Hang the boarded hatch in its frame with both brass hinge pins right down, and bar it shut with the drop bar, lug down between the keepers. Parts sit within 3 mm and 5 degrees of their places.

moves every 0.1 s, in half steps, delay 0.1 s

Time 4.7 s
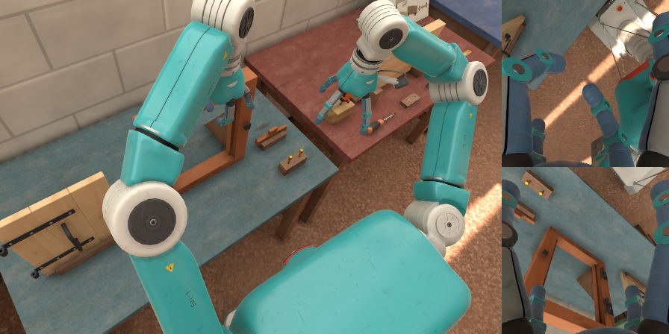C556 R571641389500600500416500446126t500427623i572500623m500572623r428500623e633625397 L500625361500600500584500554126t500574623i531500623m500427623r495500622e478609303

R501458498e501460498 L500458500e501460498
R501466498e503462499 L500466500e495462497
R501480498e504474501 L501480498e492474497
hold
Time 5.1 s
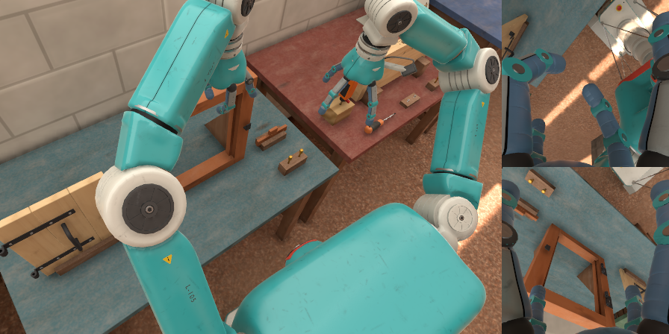C556 R571634390500600500416500446126t500427623i572500623m500572623r428500623e634616397 L500618362500600500584500554126t500574623i531500623m500427623r495500622e478600302

R500496500
hold
L501494498
hold
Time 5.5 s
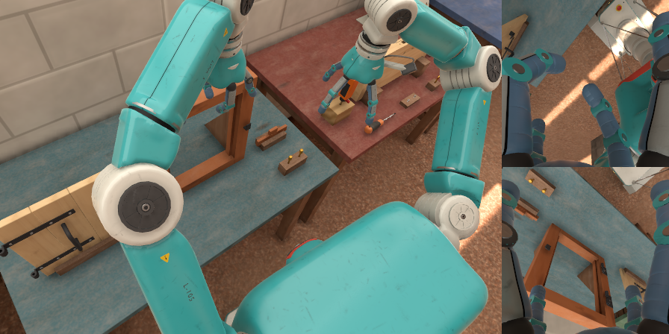C556 R571634390500600500416500446126t500427623i572500623m500572623r428500623e634615397 L500618362500600500584500554126t500574623i531500623m500427623r495500622e478599302

R499502502502498504500t500508500i492500500m500492500r508500500 L497498493499498497500
R495516511506494509500t500512500i488500500m500488500r512500500e521502498 L492508490497494491500e483498486
R489534524510488517500t500511500i489500500m500489500r511500500e536510498 L483518483494488481500e467504477
R483550535516484526500t500508499i490500499m500490499r510500499e543528505 L477526474492484473500e445516474
